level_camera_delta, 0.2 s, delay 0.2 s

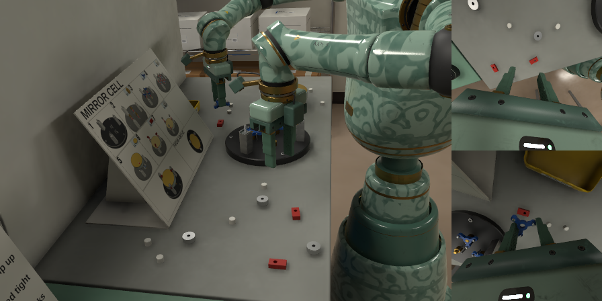R -60 510 1263, -1 100 0, -35 0 94, 37. L 70 431 765, 0 100 0, 70 0 72, 46. Base. Camera 587, -4 48 88, 100 8 0

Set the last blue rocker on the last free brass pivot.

R557480400500502499463 L500500500
